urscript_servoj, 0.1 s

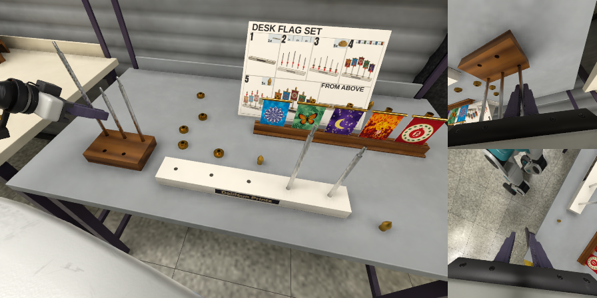R joints 134 80 -98 121 -64 115 -73, 300 -361 269, 0 1 -100, 87 50 0, 38. L joints 99 113 -105 108 96 -41 -17, 425 556 106, 69 -8 -72, 12 99 0, 9. Torso joints 278. Base. Head 25 48. Camera 142 33 485, 61 28 -74, 42 -91 0
servoj([2.3445, 1.4036, -1.7191, 2.1180, -1.1093, 2.0122, -1.2770]) # right
rq_move(179) # right
servoj([1.7211, 1.9697, -1.8295, 1.8826, 1.6816, -0.7204, -0.2954]) # left
rq_move(237) # left
set_torso([0.278])
set_base([0.000, 0.000, 0.0000])
set_head([0.4359, 0.8357])

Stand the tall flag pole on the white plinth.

servoj([2.3450, 1.4055, -1.7187, 2.1198, -1.1092, 2.0126, -1.2769]) # right
servoj([1.7215, 2.0157, -1.7639, 1.9234, 1.6927, -0.7799, -0.2921]) # left
rq_move(255) # left
set_base([0.000, 0.000, 0.0002])
set_head([0.4335, 0.8347])
